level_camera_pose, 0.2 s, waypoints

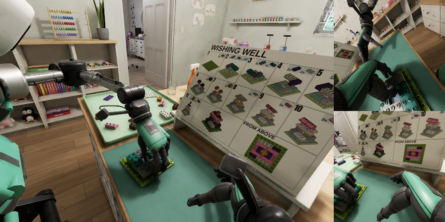R 109 329 233, -49 72 50, 72 0 70, 96, tips 15 -12 123, 21 106 124, 4 106 125, -13 107 122, -28 104 102. L -32 363 325, 2 100 -3, -70 4 71, 38, tips 16 -20 125, 24 -74 125, 6 -73 125, -10 -40 66, -21 -39 60. Camera 393, 2 48 88, 100 -4 0
R527582308451572550572500570096t500500500i500500500m500500500r500500500l500500500 L492591331502600497430504571038t500500500i500500500m500500500r500500500l500500500

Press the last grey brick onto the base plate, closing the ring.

L492590331502600497430504571038t500501500
